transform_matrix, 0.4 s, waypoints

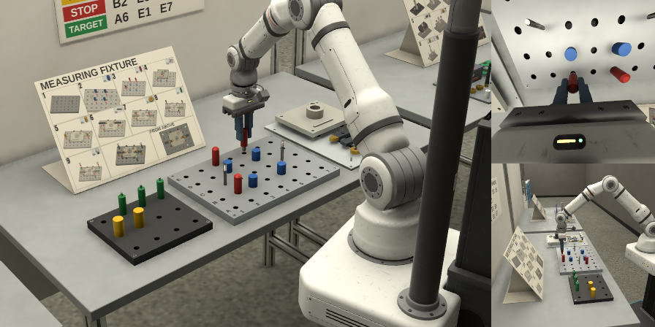R 600 -260 79, -1 1 -100, 25 97 0, 19. Camera -390 1185 949, 49 -72 -48, -83 -56 0
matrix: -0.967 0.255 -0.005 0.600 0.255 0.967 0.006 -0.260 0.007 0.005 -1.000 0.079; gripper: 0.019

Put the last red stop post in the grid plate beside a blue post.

matrix: -0.967 0.255 -0.005 0.601 0.255 0.967 0.007 -0.261 0.007 0.005 -1.000 0.067; gripper: 0.000
